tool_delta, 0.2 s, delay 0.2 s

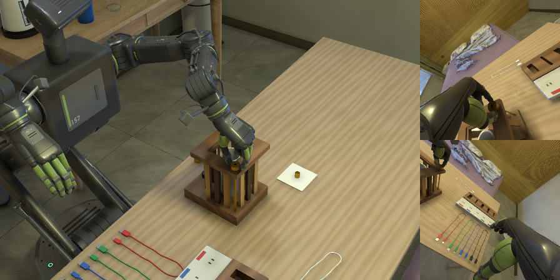R -378 822 879, 0 100 0, 80 0 -60, 96, tips 15 -12 123, 21 106 124, 4 106 125, -13 107 122, -28 104 102. L 39 915 1008, 0 100 0, -85 0 52, 9, tips 14 -29 124, 16 -63 125, 7 -44 67, -10 -40 59, -21 -40 53. Base. Camera 1128, -2 64 77, 100 3 0

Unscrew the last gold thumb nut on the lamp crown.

R500500500 L501501499501499424491t503485496i502513496m500500496r500499498l500499498 B500500500
